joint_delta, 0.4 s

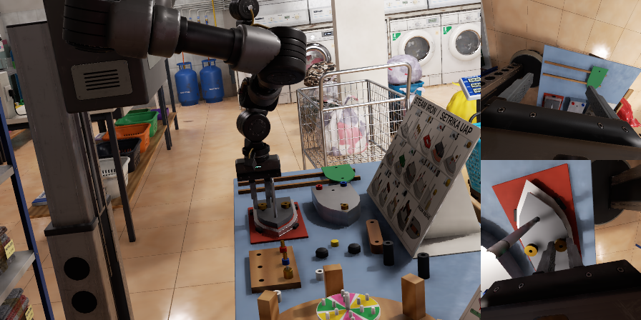R joints 73 -10 -120 93 -64 -18 104, 343 30 56, 0 0 -100, -100 0 0, 22. L joints 125 65 -124 136 -79 8 68, 361 401 328, -1 0 -100, 100 0 -1, 103. Torso joints 880. Base. Camera 329 -1345 582, -2 96 -28, 99 -2 -12

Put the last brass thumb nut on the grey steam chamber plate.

R500499500498500501498515 B500500500
